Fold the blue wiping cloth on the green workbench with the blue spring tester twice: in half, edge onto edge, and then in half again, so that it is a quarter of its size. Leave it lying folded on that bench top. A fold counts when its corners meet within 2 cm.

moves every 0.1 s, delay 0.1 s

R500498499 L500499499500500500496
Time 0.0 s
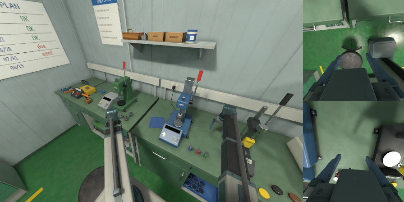C537 R637685389500600500587500451080e623622367 L429685381500600500586500450080e437622356

R496498491 L508499504500499500500
R490498480 L521499511500498500490
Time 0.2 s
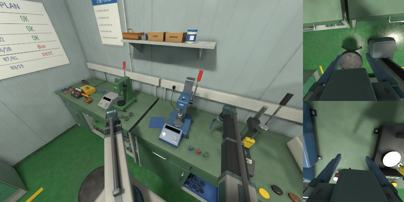C537 R637685389500600500587499451080e623622367 L429685381500600499587500450080e437622356

R484498467 L535498519500496500500
R480498458 L546498525500494500484
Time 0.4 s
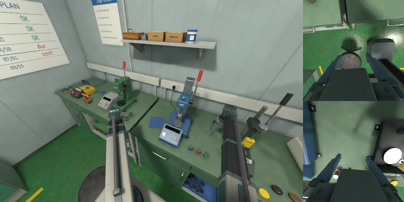C537 R634685384500600500587499451080e621622364 L435685384500600499588500452075e441622358

R477499453 L551499528501494500500
R477499452 L552499529501494499495
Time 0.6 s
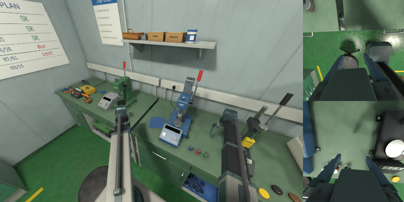C537 R629685374501600500587499451080e617622355 L446685390499600499590500456064e448622364

R477498452 L553499530500494499500
R478499452 L553499530500494499494
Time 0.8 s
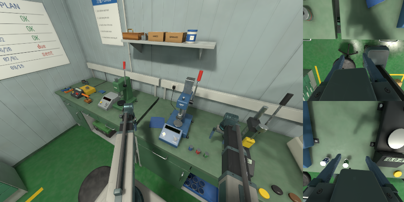C537 R624685364501600500587500451080e612622344 L458685397499600500592500460059e457622369

R480499452 L552499529501494499500
R482499451 L552498529501494499494
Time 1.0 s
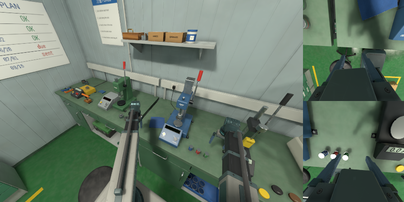C537 R619685353501600500587500451080e606622334 L469685404499600500593500464053e467622376

R485499449 L552498529500494499500
R488499449 L552499529500494500494
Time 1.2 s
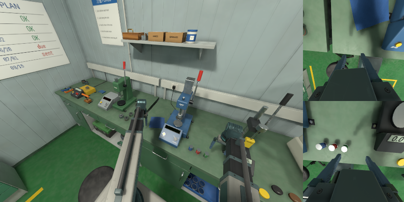C537 R615685343501600500587500451080e602622324 L481685410500600500595500469047e476622383

R493499448 L552499530501494500500
R499499448 L552498529501494499494
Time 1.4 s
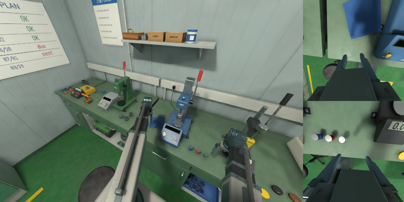C537 R613685332500600500587500451080e599622313 L493685417499600500596501473041e486622390

R504499448 L552498529500494499500
R507499448 L552498530500494499494
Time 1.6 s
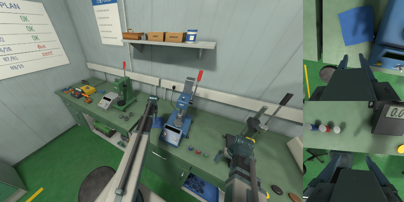C537 R613685320500600500587500451080e598622303 L504685423499600500598501478035e495622396

R507499455 L551499529500494499500
R506499465 L552498529501494499497
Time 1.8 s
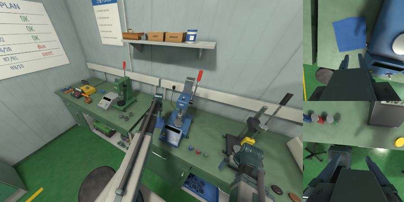C537 R615685309500600500587500451080e598622293 L516685430500600500598500482029e505622404

R504499479 L545499526501495500500
L534499519500496500500
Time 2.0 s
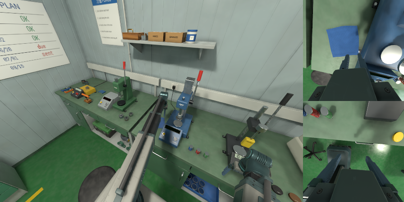C537 R616685303500600500587500451080e598622286 L527685436500600500599500487026e515622411

L520498511
L507498503
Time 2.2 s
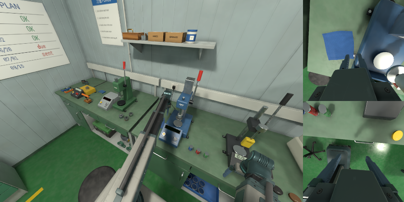C537 R616685302500600500587500451080e598622284 L534685440499600500599501489026e523622415

hold
L499498499
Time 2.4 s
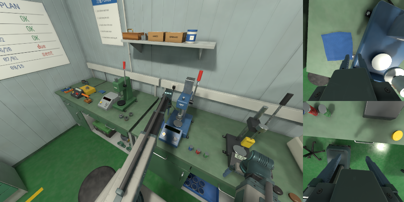C537 R616685302500600500587500451080e598622284 L535685441500600500599500489026e524622417

hold
hold
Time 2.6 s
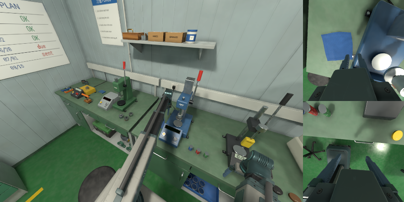C537 R616685302500600500587500451080e598622284 L535685441500600500599500489026e524622417

hold
R499499498
hold
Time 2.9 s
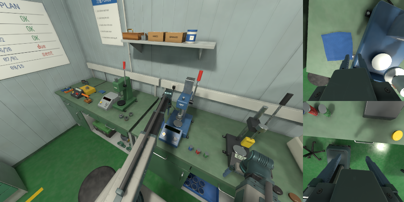C537 R616685302500600500587500451080e598622284 L535685441500600500599500489026e524622417

L500498499
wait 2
L496498500500502500496
